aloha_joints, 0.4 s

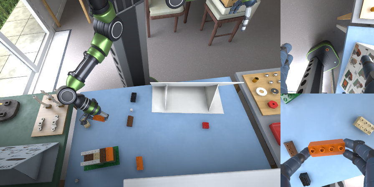R joints 72 -15 92 36 -93 65, 214 -430 125, -1 -1 -100, -77 -63 1, 58, tips 0 -38 145, 12 37 147, -12 37 147. L joints 54 -7 119 42 -107 105, 328 441 329, 0 0 -100, 82 -58 0, 126, tips 0 75 145, 12 -74 147, -12 -74 147. Torso joints 831. Base. Camera 634 -374 863, -46 24 -86, 60 79 -10
[0.945, -0.122, 2.085, 0.737, -1.861, 1.840, 1.00, 0.000, 0.075, 0.145, 0.012, -0.074, 0.147, -0.012, -0.074, 0.147, 1.260, -0.263, 1.611, 0.632, -1.626, 1.142, 0.46, 0.000, -0.038, 0.145, 0.012, 0.037, 0.147, -0.012, 0.037, 0.147, 0.831, 0.000, 0.000, 0.000]

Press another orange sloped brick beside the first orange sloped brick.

[0.945, -0.122, 2.085, 0.737, -1.861, 1.840, 1.00, 0.000, 0.075, 0.145, 0.012, -0.074, 0.147, -0.012, -0.074, 0.147, 1.135, -0.243, 1.645, 0.697, -1.367, 1.541, 0.34, 0.000, -0.023, 0.142, 0.012, 0.024, 0.145, -0.012, 0.024, 0.145, 0.831, 0.000, 0.000, 0.000]
